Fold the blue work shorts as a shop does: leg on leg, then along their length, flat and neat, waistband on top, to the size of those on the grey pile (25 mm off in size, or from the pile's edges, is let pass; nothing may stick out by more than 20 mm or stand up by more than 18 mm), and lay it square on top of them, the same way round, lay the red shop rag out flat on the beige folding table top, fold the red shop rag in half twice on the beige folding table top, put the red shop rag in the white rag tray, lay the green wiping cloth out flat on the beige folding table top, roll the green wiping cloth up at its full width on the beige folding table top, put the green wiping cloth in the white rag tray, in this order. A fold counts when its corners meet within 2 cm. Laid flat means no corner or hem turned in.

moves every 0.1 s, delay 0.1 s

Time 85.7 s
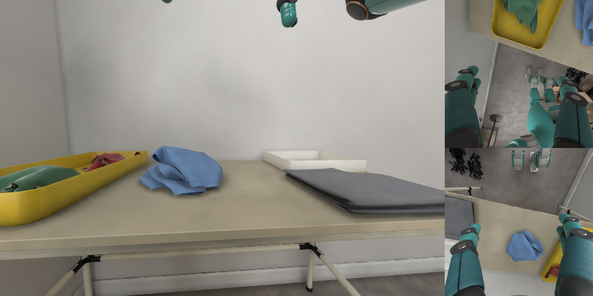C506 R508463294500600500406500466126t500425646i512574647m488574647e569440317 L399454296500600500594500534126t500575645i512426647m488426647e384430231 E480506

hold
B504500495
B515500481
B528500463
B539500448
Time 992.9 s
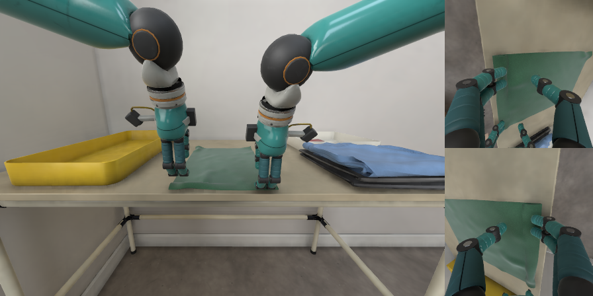C514 R526541338500590544499544410040t500471646i512528647m488528647e594461297 L480533338500590544501456590040t500529646i512472646m488472647e410457297 E500514

hold
hold
R500498500 L501500500499500500500
R500495500 L502501500
R501492500499500500500 L503501500498500500500
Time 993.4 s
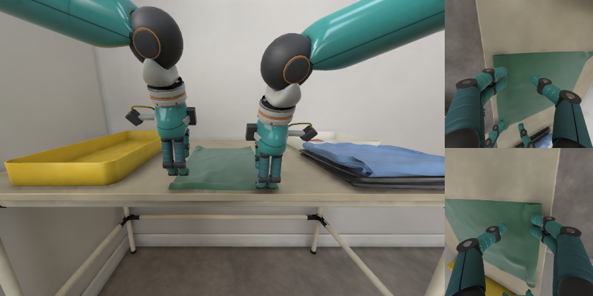C514 R526540338500590544499544410040t500471646i512528647m488528647e594461297 L480533338500590543501457590040t500529646i512472646m488472647e410457297 E500514

R501491500 L503501500
R500491500498500500500 L503500501498500500500
R498491500497500500500 L503500500497500500500e503496501
R496492500497500500500 L503500500497500500500
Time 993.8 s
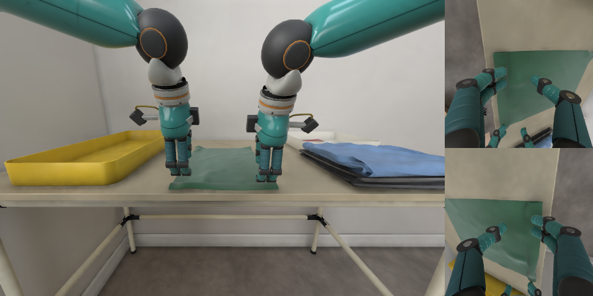C514 R526536338500591542499542409040t500471646i512528647m488528647e594459296 L481533338500591541501459591040t500529646i512472646m488472647e412457297 E500514

R495492500497500500500 L502500500498500500500
R495494500498500500500 L501500500
R496497500498500500500 L501501499499500500500
hold
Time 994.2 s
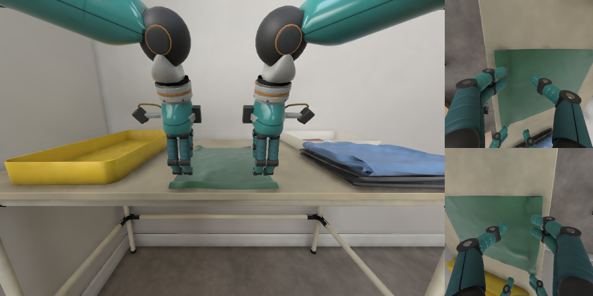C514 R524533337500592538499538408040t500471646i512528647m488528647e593457297 L482533338500592538501462592040t500529646i512472646m488472647e413456298 E500514

R499499500
hold
hold
R499501497t500496500i500504500m500504500e498497500 L501501497499500500500t500504500i500496500m500496500
R498502494499500500500t500488500i500512500m500512500 L502502495498500500500t500513500i500487500m500487500
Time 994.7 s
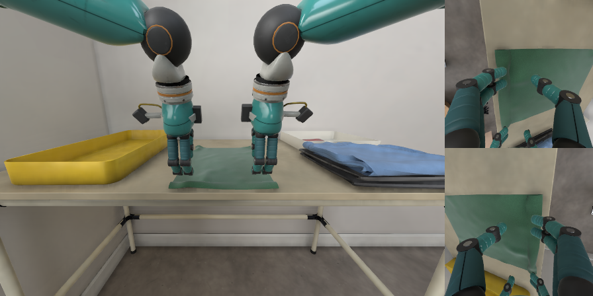C514 R523533337500593537499537407040t500471646i512528647m488528647e592457297 L482533338500593537501463593040t500529646i512472646m488472647e413456298 E500514

R498503492498500500500t500480500i500520500m500520500 L502504492498500500500t500520500i500479500m500479500
R498505490496500500500t500479500i500522500m500522500 L503505490497500500500t500521500i500478500m500478500
R497506490496500500500 L503505490497500500500i500485500
R497507491497500500500i500508499 L502506491497500500500
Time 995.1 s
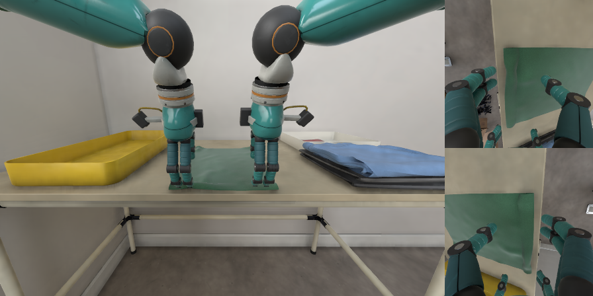C514 R522535333500594534499534406080t500451646i512548647m488548647e592457297 L483535334500594534501466594081t500549646i512452647m488452647e414457298 E500514

R497508492497500500500 L502507492496500500500
R498508494496500500500 L502508493496500500500m500499500
R499509496496500500500 L501509495497500500500
R499509497497500500500 L500509497497500500500
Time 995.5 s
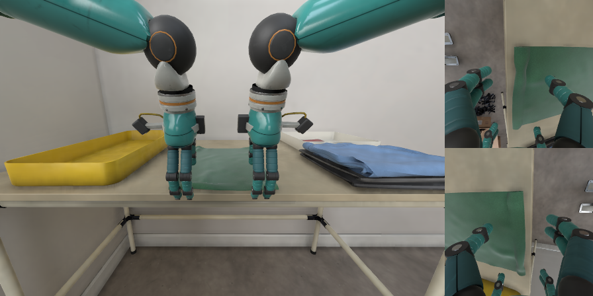C514 R521538330500596529499529404089t500446646i512553646m488553647e590459298 L484539330500596529501471596089t500554646i512447647m488447647e415459299 E500514

R500510497497500500500 L500509497497500500500
R501509498 L500510498498500500500
R501508499499500500500 L500509499498500500500
R500507500499500500500 L500506500
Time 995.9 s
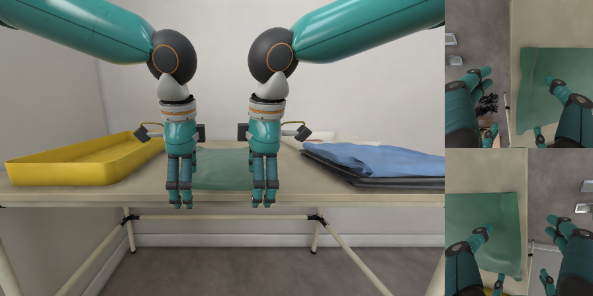C514 R521543329500597525499525403089t500446646i512553646m488553647e590461299 L484543329500597525501475597090t500554646i512447647m488447647e415461299 E500514

L500503500
hold
hold
R500501500 L500502500
R500503500 L500503500
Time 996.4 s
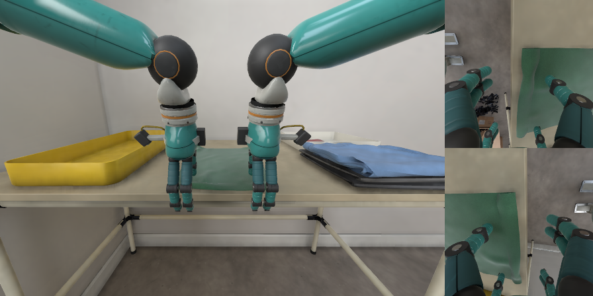C514 R521544329500597525499525403089t500446646i512553646m488553647e590462299 L484544329500597524501476597090t500554646i512447647m488447647e415462300 E500514

R500505500499500500500 L500504500499500500500
R500505500 L500505500
R500506500 L500507500
R500507500 L500508499
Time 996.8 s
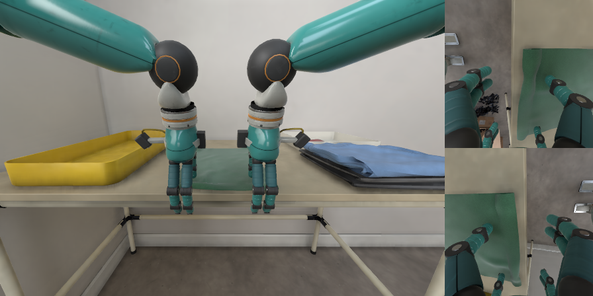C514 R521546329500597524499524403089t500446646i512553646m488553647e589464299 L484546329500597524501476597090t500554646i512447647m488447647e416463300 E500514

R500505498 L500506498
R500503497 L500504497
R500502495 L500503495
R500501493 L500502493
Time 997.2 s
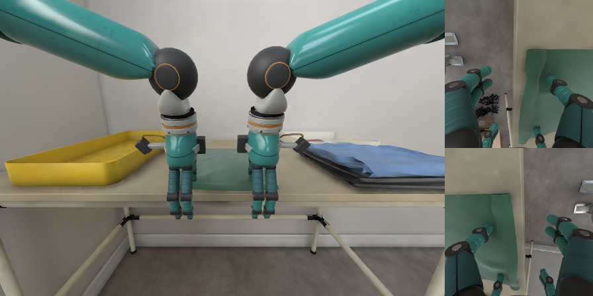C514 R521548328500597524499524403090t500446646i512553646m488553647e589465299 L484548329500597524501476597091t500555645i512447647m488447647e416465300 E500514

R500501493 L500502492
R500501494 L499502492t500496501
R500501493t500501500 L499501492
R500501493e500497500 L499501493
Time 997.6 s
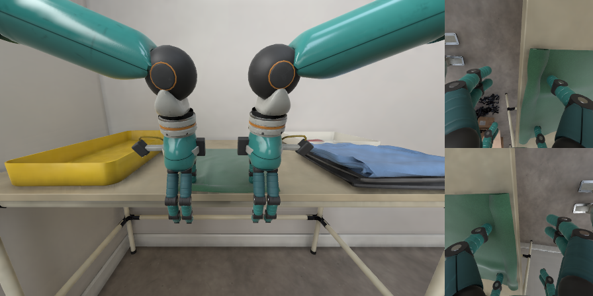C514 R521548325500597524499524403091t500445646i512553646m488553647e590465299 L484548326500597525501475597093t500557645i512447647m488447647e415465300 E500514

R500502494 L500501493t500495500
R500501495t500502500 L500501493t500495500
R500501495499500500500t500503500 L499502495t500495500
R500501496 L499502496t500496500
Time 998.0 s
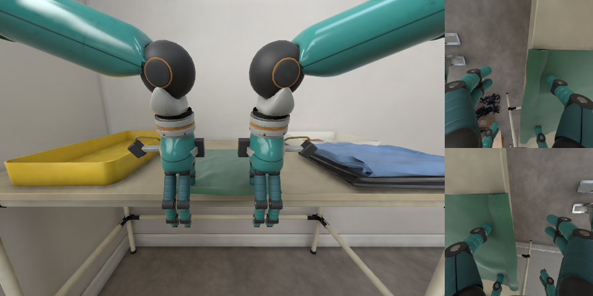C514 R521548323500597524499524403092t500444645i512553646m488553647e590464299 L484548323500597525501475597091t500555645i512447647m488447647e415464300 E500514

Rt500503500
Rt500503500
Rt500503500 Lt500496501
hold
Rt500503501
R500499499502500500500 L500500499501500500500
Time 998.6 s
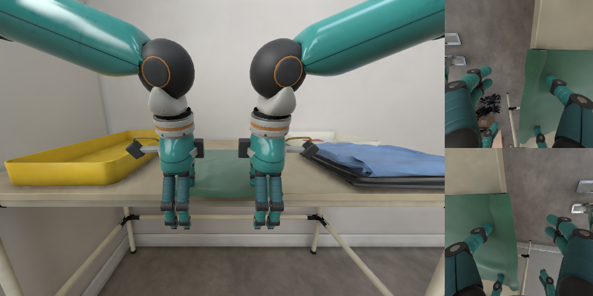C514 R521548322500597524499524403090t500446645i512553646m488553647e590464299 L484548322500597525501475597090t500554645i512447647m488447647e415464300 E500514

R500497498505500500500 L500499498504500500500
R500496499507500500500 L499498498507500500500e501496500
R500496501508500500500t500499500 L500496500508500500500t500501500
R500496503508500500500t500498500 L500496503508500500500t500503500
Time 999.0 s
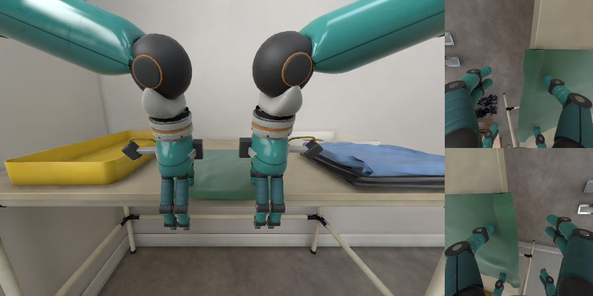C514 R521547321500595532499532405087t500448646i512553646m488553647e590463299 L484547321500595532501468595087t500551646i512447647m488447647e415463300 E500514

R500496505507500500500 L500497505507500500500
R500498507507500500500 L500498507507500500500
R500499509507500500500 L500498509507500500500
R501499509507500500500 L500498509507500500500
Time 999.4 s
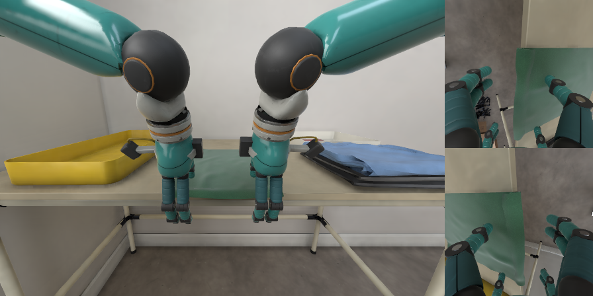C514 R521545324500591543499543409089t500447646i512553646m488553647e590463299 L484545324500590543501457590089t500553646i512447647m488447647e415463300 E500514

R501498509507500500500 L500498509506500500500
R500498509506500500500 L500499508506500500500
R499499508505500500500 L500499508506500500500
R499500508505500500500 L500499508505500500500
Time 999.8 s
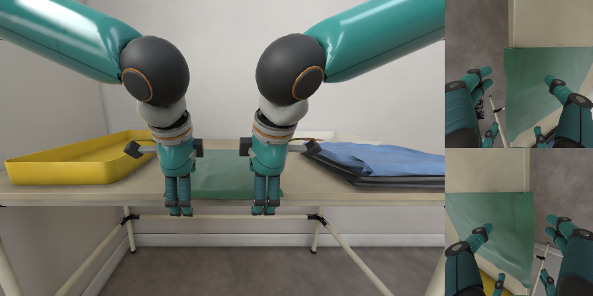C514 R521544329500586551499551414089t500446646i512553646m488553647e590464299 L484544328500586551501449586089t500553646i512447647m488447647e416464300 E500514

R500499508506500500500e497499501 L500499508505500500500
R500499508505500500500 L501499507505500500500
R499498507504500500500 L500497507505500500500
R500496506503500500500 L500495506
